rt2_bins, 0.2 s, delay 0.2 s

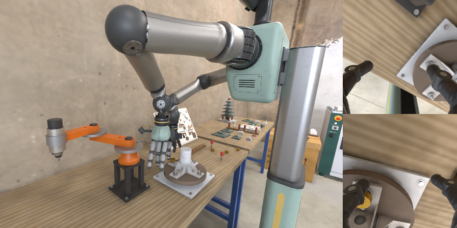R 433 95 80, 0 0 -100, 35 -94 0, 85, tips 0 -52 145, 23 102 129, 0 51 147, -23 102 130. L 305 330 180, 0 0 -100, 52 -85 0, 74, tips 0 47 145, 23 -101 131, 0 -45 146, -23 -101 131. Base. Camera -130 804 496, 62 -76 -19, -77 -64 4

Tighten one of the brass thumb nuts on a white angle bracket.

0 128 128 128 128 128 128 83 128 128 128 128 128 128 128 128 128 128 128 128 128 128 128 128 128 128 104 128 128 128 128 128 128 128 128 128 128 128 128 128 128 128
